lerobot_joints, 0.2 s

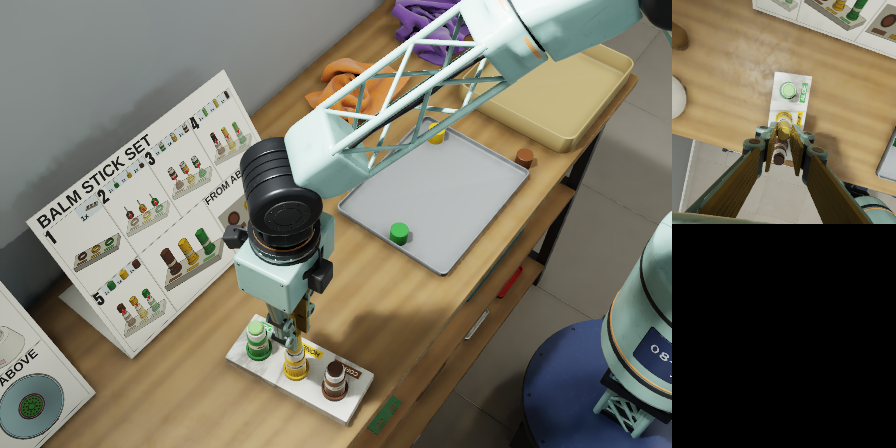R joints 40 32 97 0 52 42, 628 -493 165, 0 0 -100, -99 -15 0, 22. Torso joints 60. Camera 1027 -110 1194, -47 -35 -81, -61 79 1
{"j1.pos": 39.5, "j2.pos": 31.5, "j3.pos": 96.5, "j4.pos": 0.1, "j5.pos": 52.0, "j6.pos": 41.7, "grip.pos": 13, "t1.pos": 59.8}

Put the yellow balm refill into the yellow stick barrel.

{"j1.pos": 39.5, "j2.pos": 31.8, "j3.pos": 96.9, "j4.pos": 0.1, "j5.pos": 51.4, "j6.pos": 41.8, "grip.pos": 0, "t1.pos": 59.8}
